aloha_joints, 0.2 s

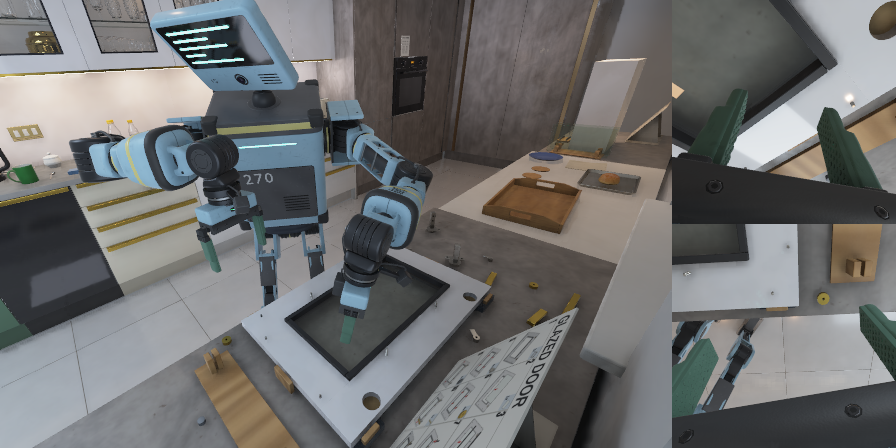R joints 120 19 -90 89 -82 90 -157, 504 -45 262, 4 4 -100, 74 -68 0, 110. L joints 95 26 -73 65 -98 85 -71, 620 172 131, 3 -21 -98, 95 -29 9, 55. Torso joints 458. Base. Camera 1066 128 610, -88 6 -47, 10 99 -5
[1.657, 0.459, -1.269, 1.138, -1.714, 1.481, -1.243, 0.50, 2.087, 0.333, -1.577, 1.559, -1.435, 1.570, -2.742, 1.00, 0.458, 0.000, 0.000, 0.000]

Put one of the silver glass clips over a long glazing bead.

[1.652, 0.503, -1.233, 1.144, -1.698, 1.455, -1.139, 0.50, 2.087, 0.332, -1.577, 1.558, -1.436, 1.570, -2.742, 1.00, 0.458, 0.000, 0.000, 0.000]
